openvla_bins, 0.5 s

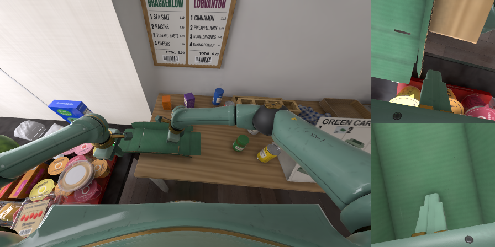R -86 85 645, -34 53 77, 4 -81 58, 0. L -288 134 545, 0 58 82, -5 82 -58, 0. Base. Head 0 54. Camera 589, 0 -58 -81

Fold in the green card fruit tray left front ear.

128 128 128 128 128 128 0 128 147 153 126 128 128 0 128 128 128 128 128
